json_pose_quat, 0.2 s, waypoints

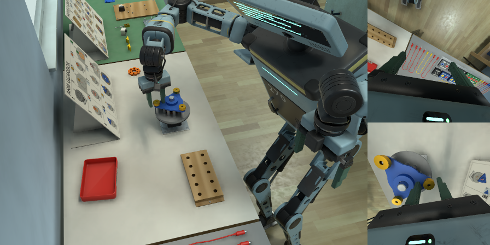R 459 -327 950, 0 0 -100, 100 -7 0, 40. L 366 361 1221, 0 0 -100, 0 100 0, 110. Base. Camera 885 712 1894, -33 -64 -69, -87 49 -4
{"right": {"position": [0.459, -0.327, 0.950], "rotation": [0.000, -0.733, -0.680, -0.003], "gripper": 0.040}, "left": {"position": [0.366, 0.361, 1.221], "rotation": [0.001, -0.001, 1.000, -0.001], "gripper": 0.110}, "base": [0.000, 0.000, 0.000]}

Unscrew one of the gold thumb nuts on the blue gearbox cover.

{"right": {"gripper": 0.000}}
